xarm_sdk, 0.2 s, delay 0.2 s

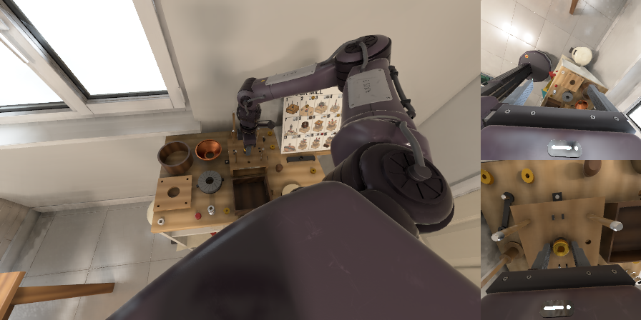R 464 -372 99, 0 0 -100, -84 54 0, 42. L 443 220 522, 0 0 -100, 98 -17 0, 110. Base. Head -39 56. Camera 111 -46 720, 43 -35 -83, -63 -78 0
right.set_servo_cartesian([464.2, -371.6, 98.8, 179.9, 0.2, -122.4])
right.set_gripper_position(325)
left.set_servo_cartesian([443.1, 219.5, 522.4, -179.9, 0.2, 79.9])
left.set_gripper_position(850)
base.move(0.0, 0.0, 0.0)
head.move(-38.8, 56.0)

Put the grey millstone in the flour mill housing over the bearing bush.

right.set_servo_cartesian([463.6, -372.0, 113.9, 179.9, 0.2, -122.4])
left.set_servo_cartesian([443.2, 219.5, 522.4, -179.9, 0.2, 79.9])
base.move(-0.1, -0.1, 0.0)
